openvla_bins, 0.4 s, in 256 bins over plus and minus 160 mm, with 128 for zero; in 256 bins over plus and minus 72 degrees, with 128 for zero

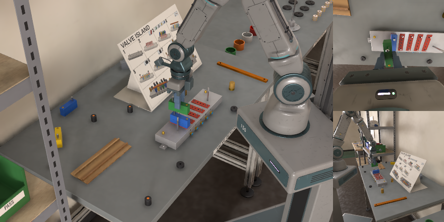R 46 -28 1662, -1 79 62, 45 -55 70, 21. Base. Camera 1148, 0 -79 -62

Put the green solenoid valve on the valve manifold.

170 82 179 128 135 134 0 128 128 128
